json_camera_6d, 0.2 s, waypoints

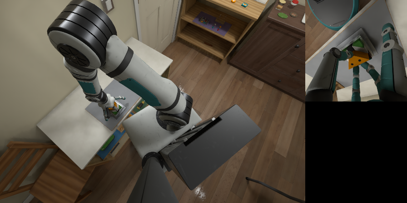R -278 31 854, 6 28 96, -80 -56 22, 29, tips 0 -26 146, 96 -32 142, 12 17 146, -12 17 146, -89 -29 145. Camera 895, 0 -36 -93
{"arm": {"position": [-0.278, 0.031, 0.854], "rotation": [-0.599, 0.777, -0.193, -0.798, -0.561, 0.218], "gripper": 0.029, "thumb": [0.000, -0.026, 0.146], "index": [0.096, -0.032, 0.142], "middle": [0.012, 0.017, 0.146], "ring": [-0.012, 0.017, 0.146], "little": [-0.089, -0.029, 0.145]}}

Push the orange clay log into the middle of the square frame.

{"arm": {"position": [-0.278, 0.033, 0.859], "rotation": [-0.599, 0.777, -0.192, -0.798, -0.562, 0.218], "gripper": 0.014, "thumb": [0.000, -0.015, 0.142], "index": [0.096, -0.031, 0.142], "middle": [0.009, 0.009, 0.142], "ring": [-0.010, 0.009, 0.143], "little": [-0.089, -0.029, 0.145]}}
